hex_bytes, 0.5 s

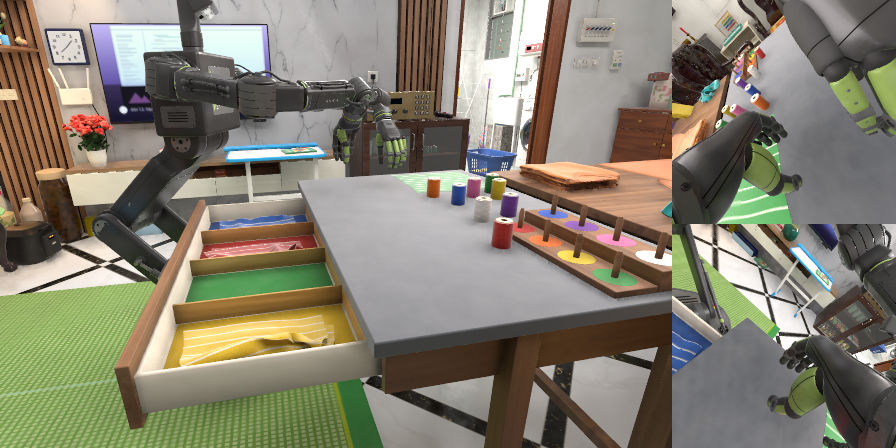R 14 209 1210, 0 100 0, -31 0 95, 52, tips 15 13 124, 21 79 125, 4 80 125, -13 81 121, -28 83 110. L 159 235 1253, -1 100 0, -31 0 95, 62, tips 15 -8 124, 21 -85 125, 4 -85 125, -13 -86 122, -28 -88 109. Base. Camera 1041, -1 33 94, 100 2 0

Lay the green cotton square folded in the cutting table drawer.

81E7F07F57FE7F880075680080080080080080080080080080080080080080080081E7F17F07FE7F88005A38008008008008008008008008008008008008008008008DC9387CC
